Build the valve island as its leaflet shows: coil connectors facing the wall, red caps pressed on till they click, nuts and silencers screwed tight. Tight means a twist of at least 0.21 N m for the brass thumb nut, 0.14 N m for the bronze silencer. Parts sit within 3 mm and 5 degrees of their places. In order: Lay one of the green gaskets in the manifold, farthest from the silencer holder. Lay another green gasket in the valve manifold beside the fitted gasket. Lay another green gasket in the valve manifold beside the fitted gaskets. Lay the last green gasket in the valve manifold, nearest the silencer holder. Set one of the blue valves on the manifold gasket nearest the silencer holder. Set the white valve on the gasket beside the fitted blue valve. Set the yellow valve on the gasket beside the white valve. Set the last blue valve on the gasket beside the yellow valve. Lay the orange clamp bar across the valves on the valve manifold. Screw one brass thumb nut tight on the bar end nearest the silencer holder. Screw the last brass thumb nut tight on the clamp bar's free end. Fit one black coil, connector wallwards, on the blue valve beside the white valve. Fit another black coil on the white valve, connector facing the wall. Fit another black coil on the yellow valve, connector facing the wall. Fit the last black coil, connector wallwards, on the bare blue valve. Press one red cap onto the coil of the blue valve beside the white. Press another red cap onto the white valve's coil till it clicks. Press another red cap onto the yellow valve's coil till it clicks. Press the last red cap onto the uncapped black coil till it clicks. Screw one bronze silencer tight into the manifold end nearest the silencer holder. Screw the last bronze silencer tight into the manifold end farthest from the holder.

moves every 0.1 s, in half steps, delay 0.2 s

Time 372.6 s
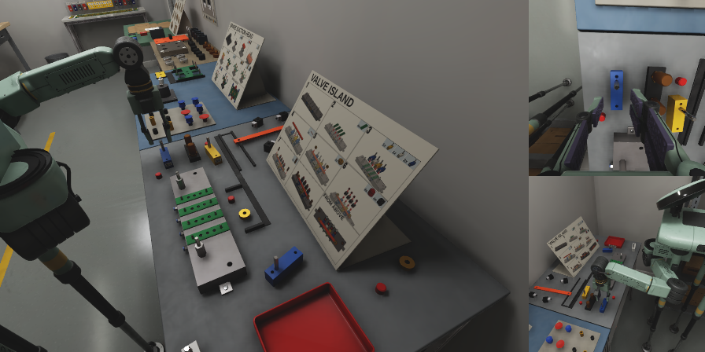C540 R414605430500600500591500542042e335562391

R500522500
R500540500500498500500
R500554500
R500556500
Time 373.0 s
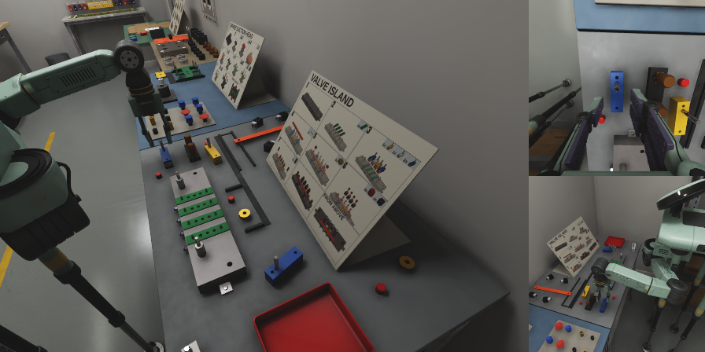C540 R414609431500600500590500543042e335564391

R500546500
R500536500
R500524500
R499518502
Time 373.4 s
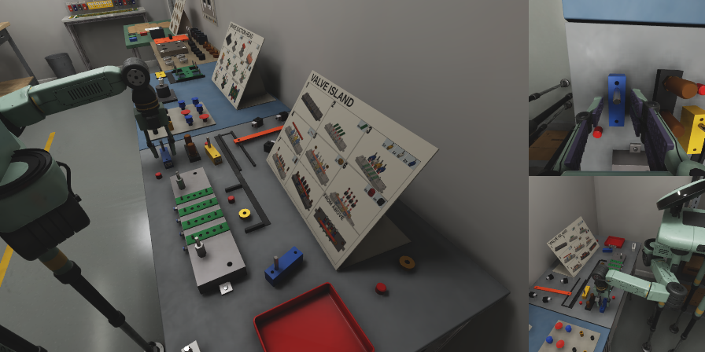C540 R414619431500600500590500543042e334569391

hold
R500502500
R500500500500500500481
R500500500
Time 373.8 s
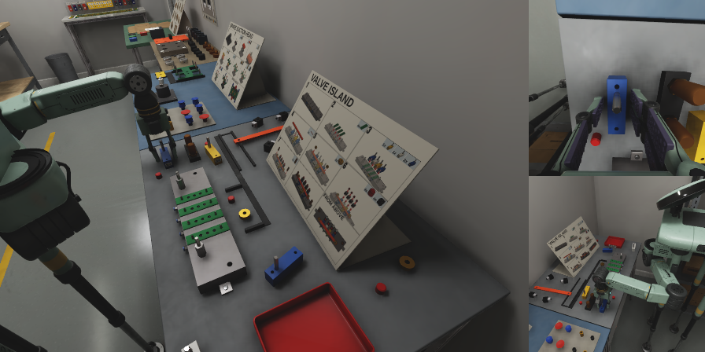C540 R414622431500600500590500543042e333570391

hold
hold
hold
hold
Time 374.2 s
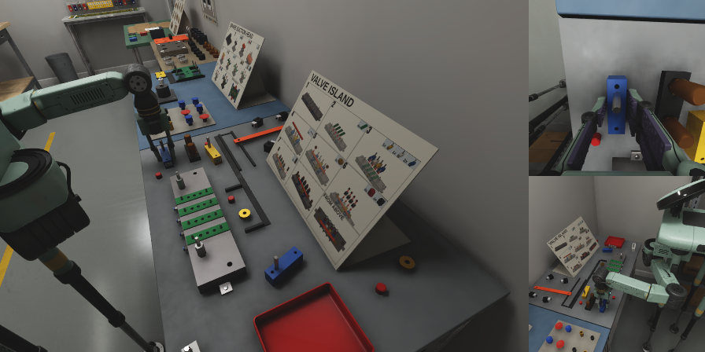C540 R414622431500600500590500543026e333570391

hold
R500500500500500500495
hold
hold
hold
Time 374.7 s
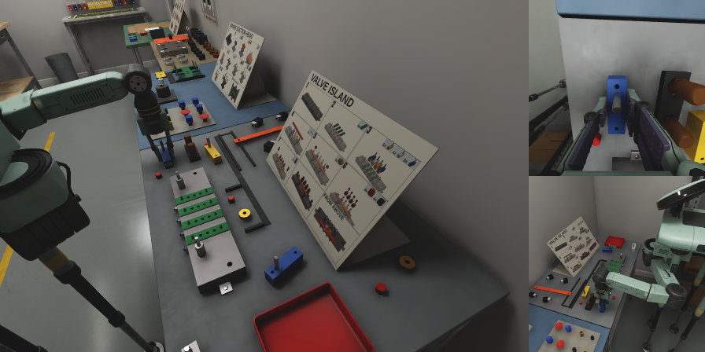C540 R414622431500600500590500543026e333570391

hold
R501470498500504500500
R502438494500514500500
R508410488500532500500e510450495
R515396476500550500500e515434492
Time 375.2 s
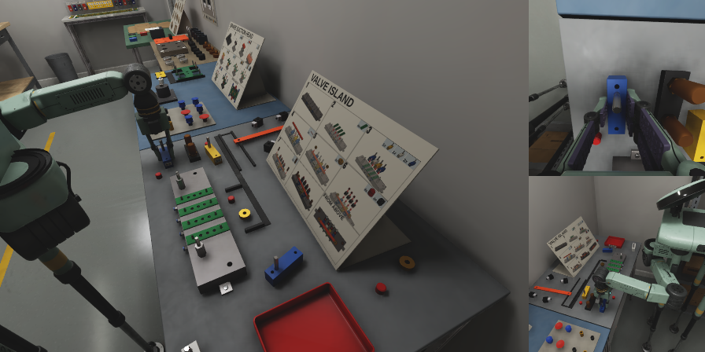C540 R414618431500600500591500541026e334567391

R527400460500558500500e521442497
R539410444500560500500
R550430427500562500500
R557450417499562502500
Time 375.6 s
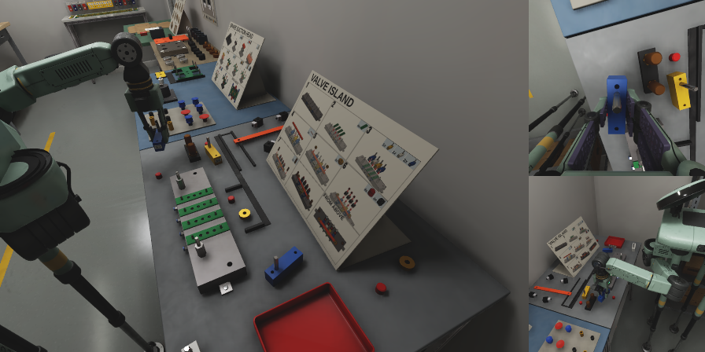C540 R418597424500600501600500505026e338556391

R562472408499562502500
R566488404497560500500
R566504404497560500500
R565516405498560499500
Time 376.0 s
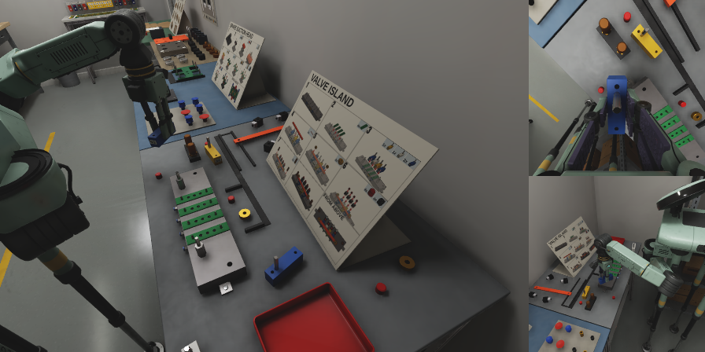C540 R431587406500600501592501460026e347552397

R561534410498560499500
R555552416498560499500
R544568435498556499500
R530574457498546499500
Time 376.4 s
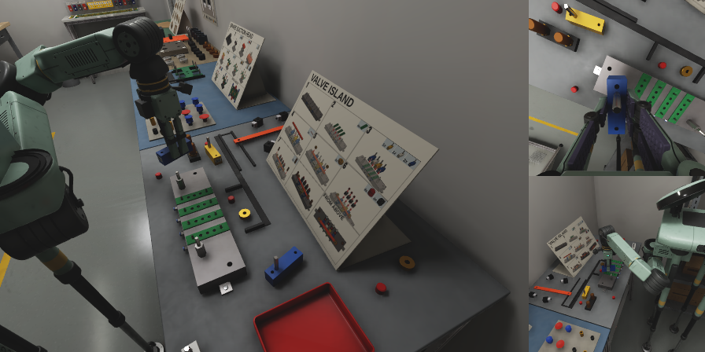C540 R444592386500600501566501424026e361553406

R517568475498530499500
R508552488498516499500
R501526496
hold
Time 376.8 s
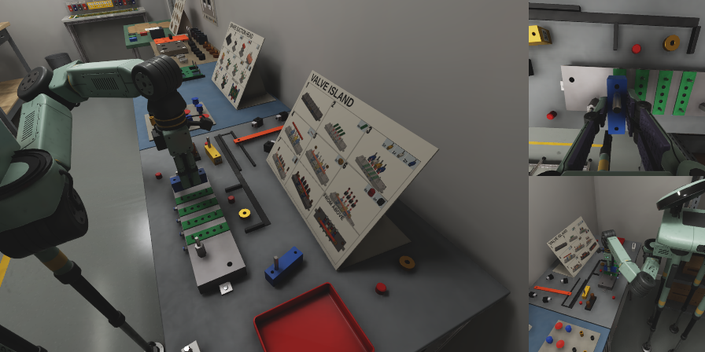C540 R450607378500600501541501409026e367560411

R500500500
hold
hold
R502502501499500502500
R502504501500500503500
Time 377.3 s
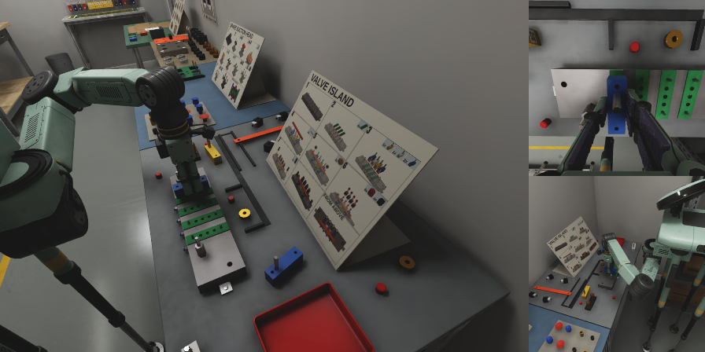C540 R450609378500600500540500408026e367561411

R502508501
R500512500
R499514502
R499512502
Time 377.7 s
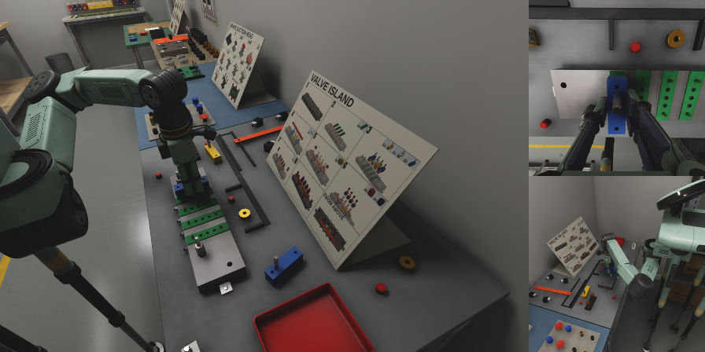C540 R450610378499600500540501408026e368561412

R500508500
R500506500
hold
hold
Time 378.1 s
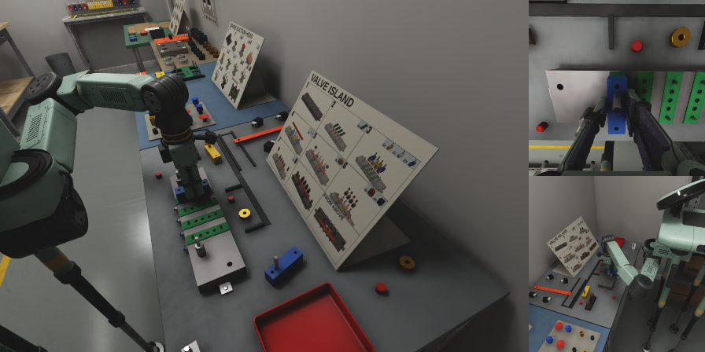C540 R450613378499600500540500408026e367562412

R500500500500500500510
R500500500500500500507
hold
hold
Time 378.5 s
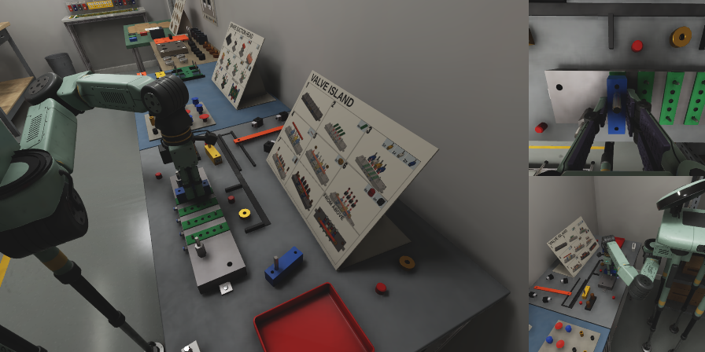C540 R450613378499600500540500408032e367563412

hold
hold
R500476500
R500450500
R500430500
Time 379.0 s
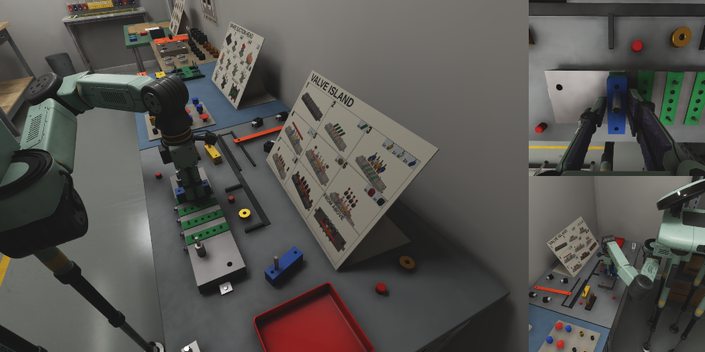C540 R450613378499600500540500408033e367562412

R500420497499502502509
R503414484499508502500
R506412468500516500500
R513424437500530500500
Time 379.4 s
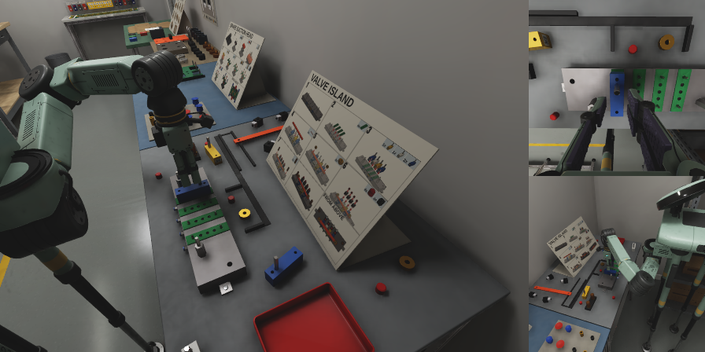C540 R450597378499600500539500408037e369554410

R518440407500542500500
R522460389499546502500
R523476379499546502500
R525490378499546502500e620468493
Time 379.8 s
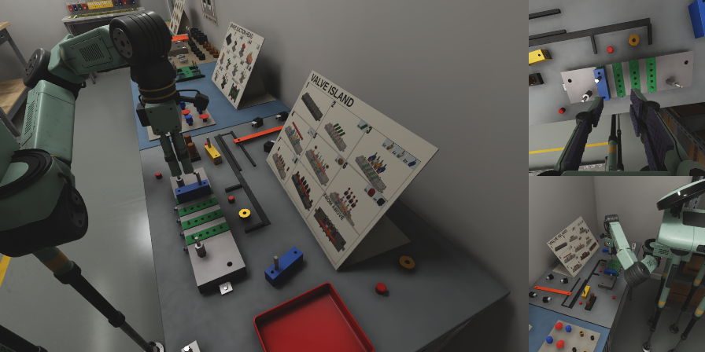C540 R453582363500600501516501401042e383544409

R525496378497548500500e641486493
R524500375497548500500e640480477
R523502377497546500500e629472459
R523506377498546499500e643486449
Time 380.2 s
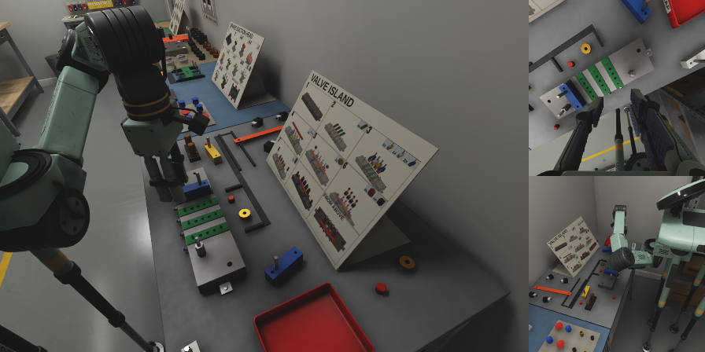C540 R459579334499600501477501403042e410538406

R525510381498544499500e651506443
R525518384497544500500e663534430
R523526379497548500500e669554414
R522540384498548499500e647556405
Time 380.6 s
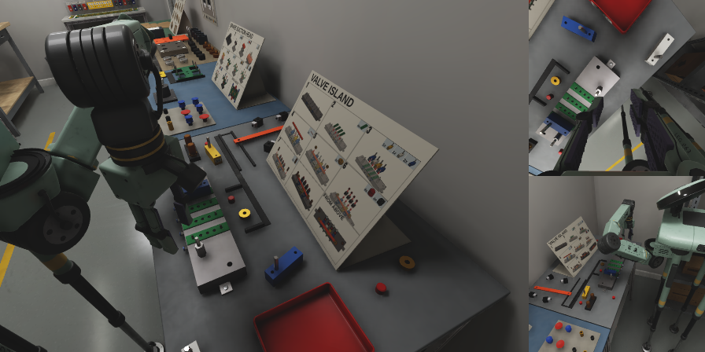C540 R464581312499600501451501413042e443538393

R520556390498546499500e611544406
R515572413498542499500
R510578440498538499500
R506572466496526499500
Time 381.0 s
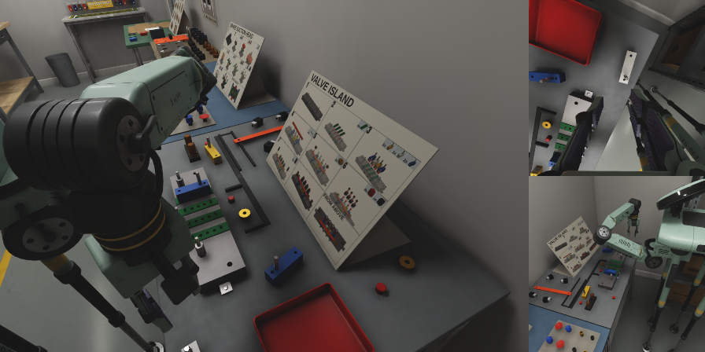C540 R469592286499600501422500437042e467547374

R503556484497514500500
R500534494
R500512497498502499500
R500502500
